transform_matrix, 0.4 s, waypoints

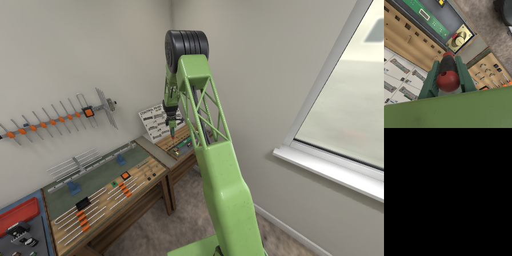R 831 90 160, -1 1 -100, -100 -1 1, 32. Base. Camera 24 170 761, 79 -23 -56, -28 -96 0
matrix: 0.008 -1.000 -0.014 0.831 -1.000 -0.008 0.012 0.090 -0.012 0.014 -1.000 0.160; gripper: 0.032
base: 0.000 0.000 0.000

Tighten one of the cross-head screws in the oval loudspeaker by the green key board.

matrix: -0.281 -0.960 -0.009 0.832 -0.960 0.281 0.007 0.090 -0.004 0.010 -1.000 0.156; gripper: 0.001
